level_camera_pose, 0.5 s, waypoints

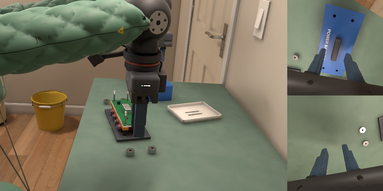R 7 283 538, 0 100 1, -14 -1 99, 32. L 57 313 1069, 0 100 -1, 96 1 28, 42. Camera 416, 3 38 93, 100 -7 0
R502571384500600501486499599032 L514578517500600499596501528042

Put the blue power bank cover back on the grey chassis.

L514585518500600500596501530036
